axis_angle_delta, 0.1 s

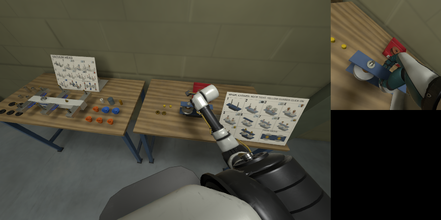R 473 -433 115, 0 1 -100, 87 -50 0, 35, tips 15 21 124, 23 71 125, 6 71 126, -10 43 56, -22 42 51. Base. Head -22 50. Camera 64 -35 692, 59 -24 -77, -37 -93 0

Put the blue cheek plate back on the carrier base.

position: 0.0 -0.1 -0.1; gripper: 2.0; thumb: 0.1 2.1 -0.5; index: -0.1 -1.0 -0.3; middle: 0.0 -1.1 -0.3; ring: 0.0 -0.1 0.0; little: 0.1 -0.1 0.1
base: 0.0 0.0 0.0
